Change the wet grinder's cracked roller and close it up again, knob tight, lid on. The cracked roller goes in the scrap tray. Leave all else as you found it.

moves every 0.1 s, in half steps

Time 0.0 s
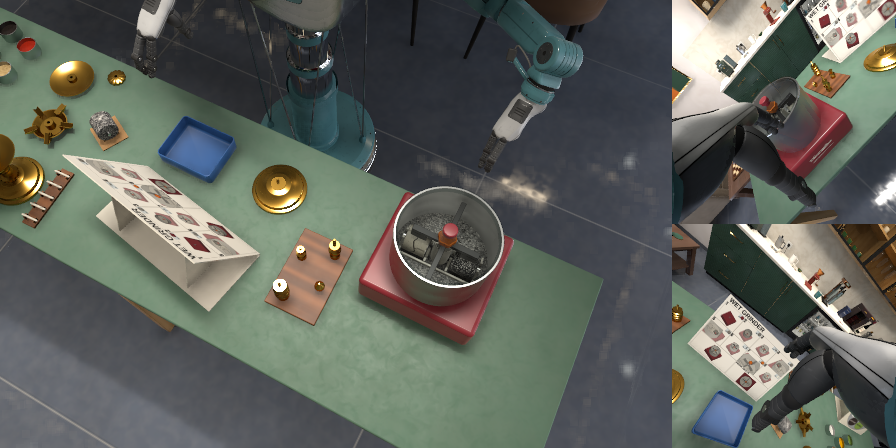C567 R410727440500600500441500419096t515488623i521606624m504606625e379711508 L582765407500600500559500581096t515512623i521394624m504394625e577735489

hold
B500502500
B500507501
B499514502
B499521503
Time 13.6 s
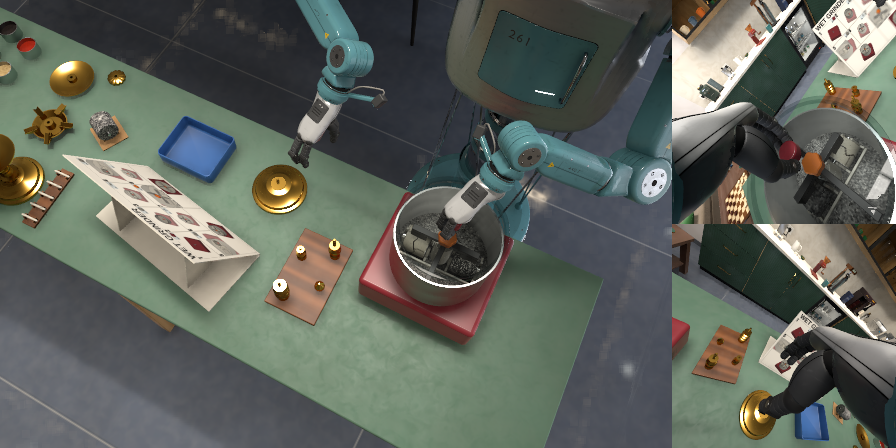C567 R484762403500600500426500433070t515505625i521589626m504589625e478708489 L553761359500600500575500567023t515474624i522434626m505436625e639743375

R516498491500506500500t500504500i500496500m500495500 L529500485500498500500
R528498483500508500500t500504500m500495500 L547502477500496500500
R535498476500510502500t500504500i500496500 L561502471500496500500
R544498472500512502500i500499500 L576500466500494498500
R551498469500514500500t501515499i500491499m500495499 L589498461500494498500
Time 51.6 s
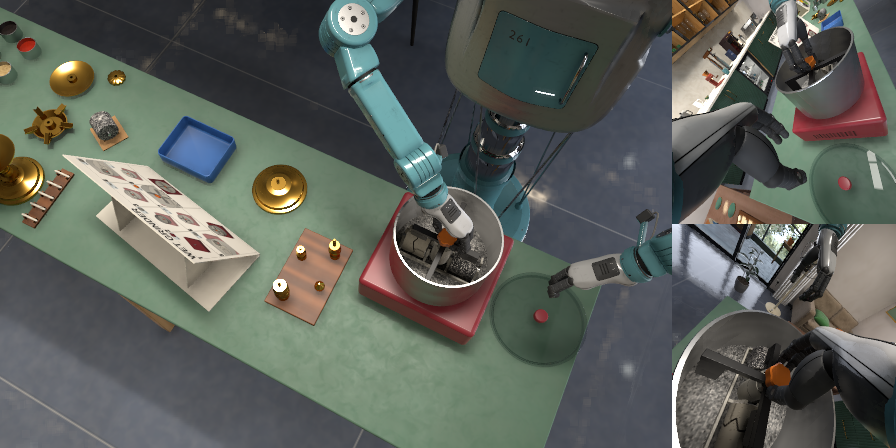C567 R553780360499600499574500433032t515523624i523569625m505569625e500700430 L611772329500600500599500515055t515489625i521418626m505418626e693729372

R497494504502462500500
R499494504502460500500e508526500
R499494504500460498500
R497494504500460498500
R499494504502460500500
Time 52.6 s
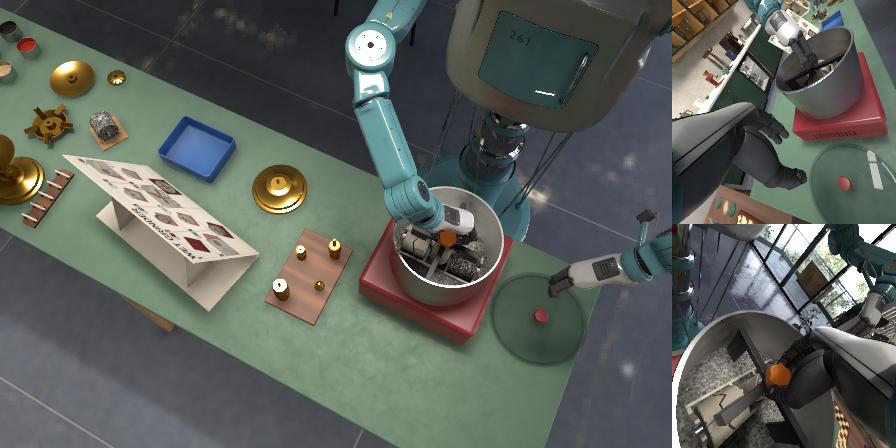C567 R553780360500600499600500496032t516523624i520569625m504569625e510712424 L611772329500600500599500515055t515489625i521418626m505418626e693729372

R497492504502476500500
hold
R497494504500496500500
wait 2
Rt502525492i500482494m501490496
Rt501509498i500494498m500497499
Rt500499500i500501500m500501500
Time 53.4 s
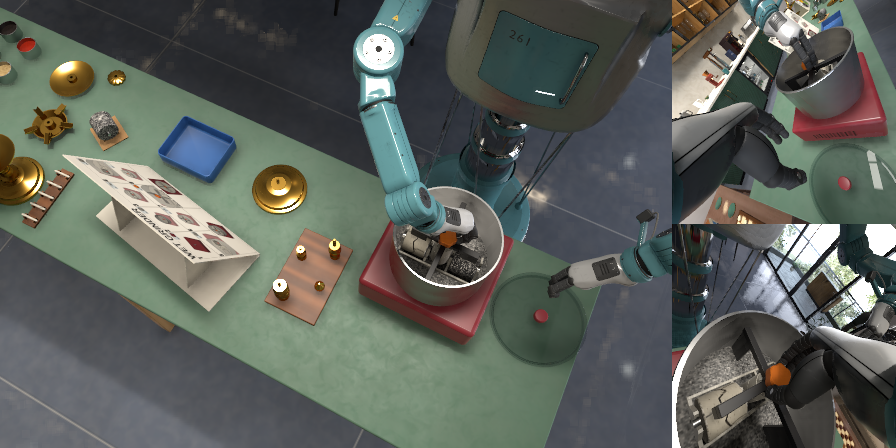C567 R553779360500600499600500504033t516522624i520570625m504569625e514712422 L611772329500600500599500515055t515489625i521418626m505418626e693729372

Ri500501500m500501500
R499494504t500498500i500501500m500501500
R500496502t500498500i500501500m500501500
Rt500494500i500505500m500505500
Rt500491500i500510500m501511499
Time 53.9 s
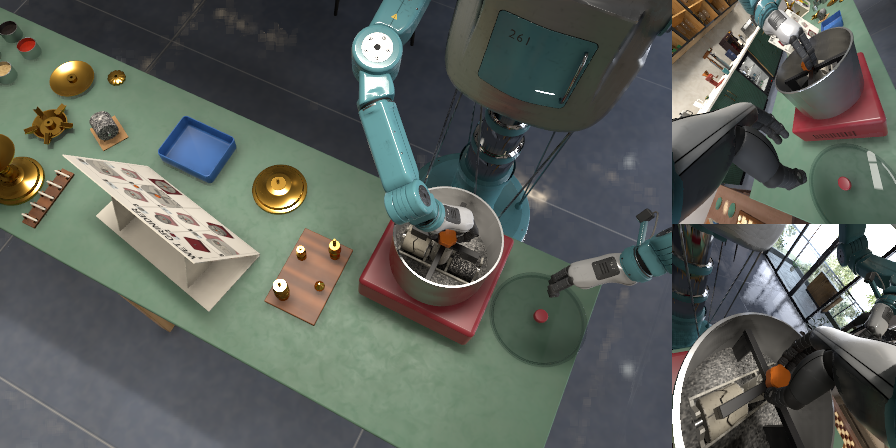C567 R553779360500600500600500504040t516519624i520573625m504573626e513711422 L611772330500600500599500515055t515489625i521418626m505418626e693729372

Rt500492500i501510500m501511499
Rt499495500i501506500m500506500
hold
hold
hold
hold
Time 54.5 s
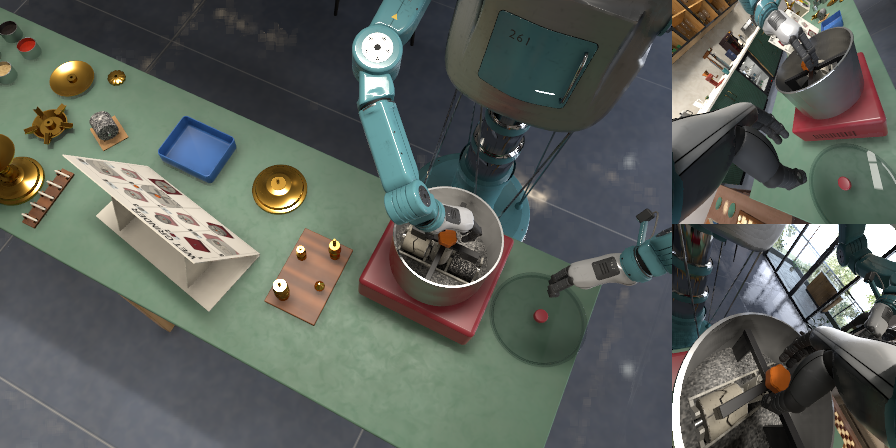C567 R553779360500600500600500504057t515511624i521582625m504583626e513711422 L611772330500600500599500515055t515489625i521418626m505418626e693729372

R500500500500510500500
R500500500500522500500
R500500500500538500500
R502500500500550500500
R500500500500562500500e451476529
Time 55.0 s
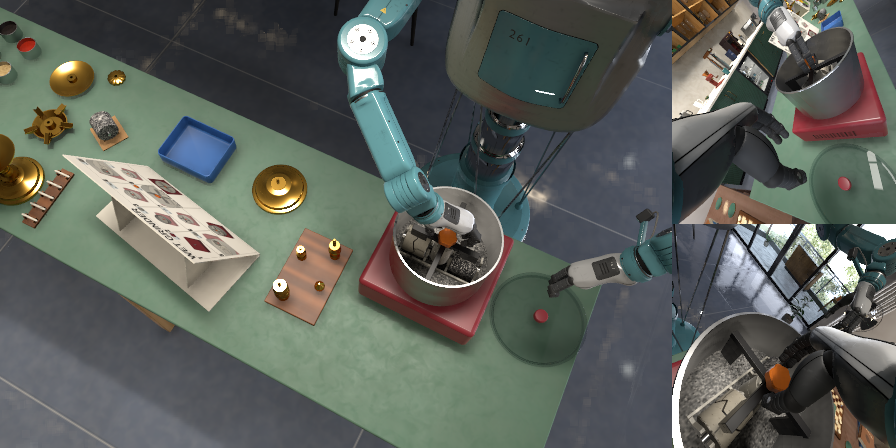C567 R553779360500600500597500474057t515511624i521582625m504583626e507710426 L611772330500600500599500515055t515489625i521418626m505418626e693729372

R498500500500572500500
R500500498500572500500
R502500498500566500500e488432500
R502500498500558498500
R500498500500550498500
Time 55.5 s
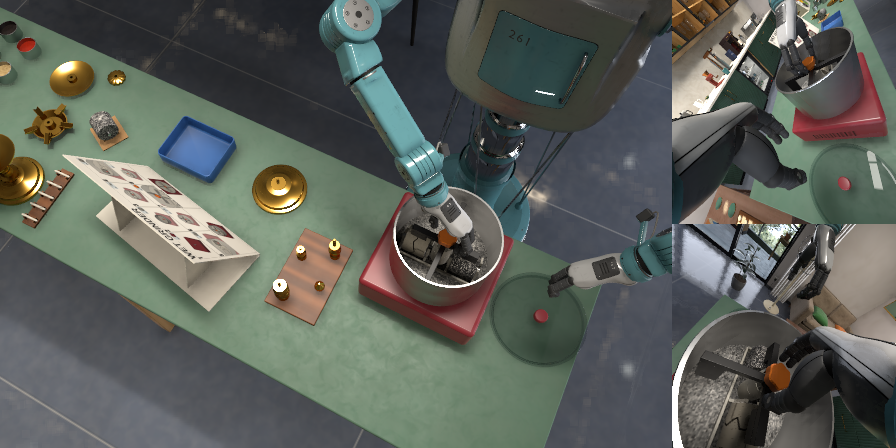C567 R553779360499600500567501425057t515511624i521582625m504583626e501696428 L611772330500600500599500515055t515489625i521418626m505418626e693729372

R502500502500544498500e513460488
R502500502500542498500e493504507
R502502500500552500500e480550518
R499500496500568500500
R497498493498578500500
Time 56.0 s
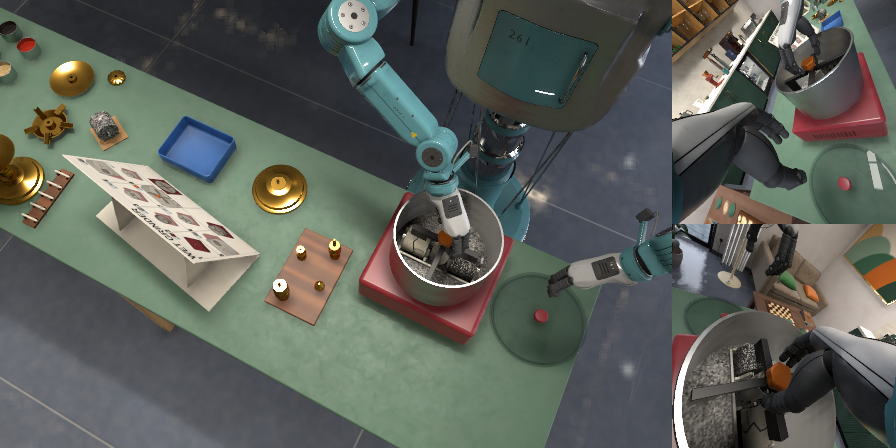C567 R553779360500600501524501403057t515511624i521582625m504583626e500698430 L611772330500600500599500515055t515489625i521418626m505418626e693729372

R497498495498582502500
R500500498498580502500
R500502498500580500500e540528473
R500502498500580500500
R501500496500580502500
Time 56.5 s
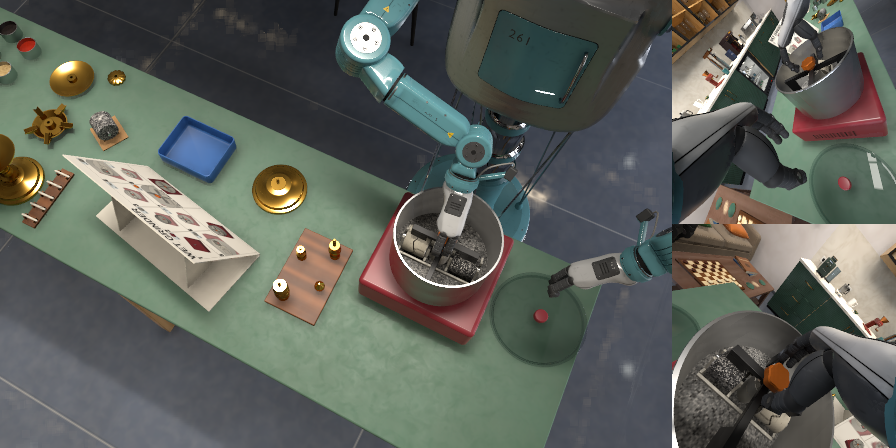C567 R553779360500600500454500411057t515511624i521582625m504583626e507708426 L611772330500600500599500515055t515489625i521418626m505418626e693729372

R500502498500580502500e560522467
R500502500502580500500
R500502500502580500500
R500502502500580500500
R500502502500572502500e562516478
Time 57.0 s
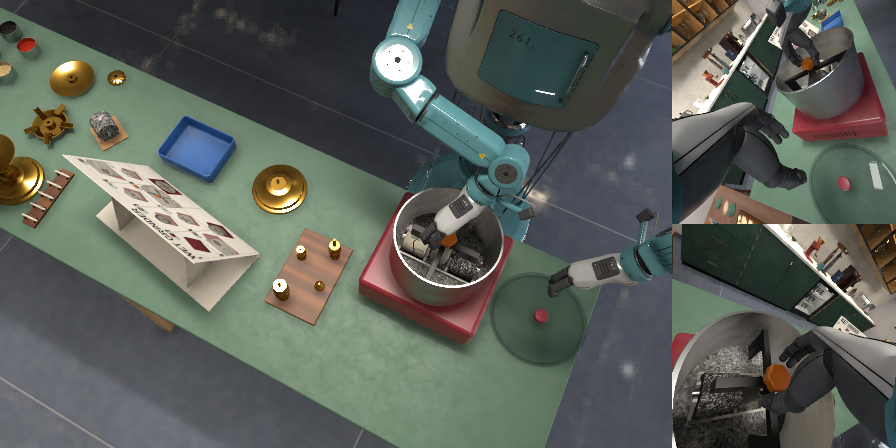C567 R553779359501600500407500463057t515511624i521582625m504583626e522715418 L611772330500600500599500515055t515489625i521418626m505418626e693729372

R500502502502562502500
R500500500502548500500
R502500500500536500500
R500500500498522500500
hold
